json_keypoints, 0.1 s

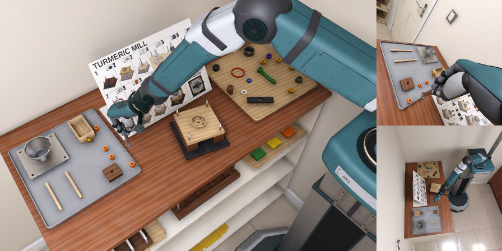R 384 -572 203, 0 -1 -100, 47 -88 1, 0, tips 16 39 124, 22 48 124, 4 57 126. Base. Camera 625 48 1029, -38 -49 -78, -78 63 -1
{"arm": {"points": [383.4, -570.5, 323.0, 379.2, -562.8, 202.9, 388.7, -580.4, 203.1], "thumb": [15.5, 39.4, 123.9], "index": [22.1, 47.8, 123.8], "middle": [3.6, 57.3, 125.5]}, "base": [0.0, 0.0, 0.000]}

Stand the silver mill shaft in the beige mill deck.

{"arm": {"points": [345.2, -566.0, 326.5, 341.2, -557.4, 206.4, 349.8, -575.4, 206.5], "thumb": [16.6, 53.9, 118.2], "index": [20.4, 40.5, 120.6], "middle": [4.4, 48.3, 121.3]}}
